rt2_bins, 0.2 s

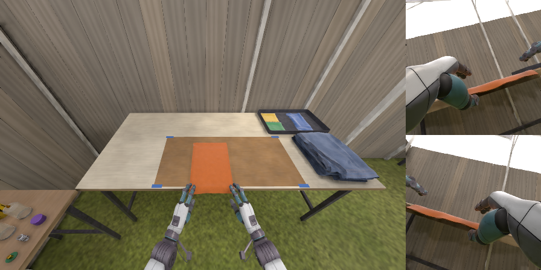R 429 -162 787, 76 39 -51, 56 -1 83, 69, tips 22 51 152, 31 138 150, 6 143 152. L 428 56 789, 76 -39 -52, -56 -1 -83, 70, tips 22 -50 152, 31 -139 150, 6 -143 153. Base. Head 0 42. Camera 118 0 1551, 74 0 -67, 0 -100 0

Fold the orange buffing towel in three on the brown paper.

0 139 128 118 128 127 128 106 128 128 128 128 128 128 128 128 128 139 128 118 128 127 128 105 128 128 128 128 128 128 128 128 128 128 128 128 128 128
